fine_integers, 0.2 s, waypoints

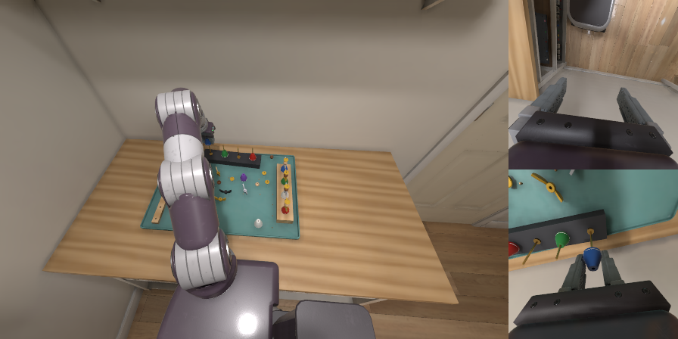R 203 -742 928, -2 -34 -94, 100 -7 0, 31. L 404 88 1074, 0 0 -100, 0 100 0, 94. Base. Head -86 52. Camera -53 -78 1588, 4 -61 -79, -100 -7 0
20259,-74156,92835,21097,19648,-3695,3099,40406,8773,107444,0,-31399,-21,9400,0,0,0,-14993,9093

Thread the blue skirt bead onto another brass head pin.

20275,-74153,92454,21089,19649,-3691,2814,40410,8761,107443,0,-31396,-25,9400,0,5,2,-14970,9087
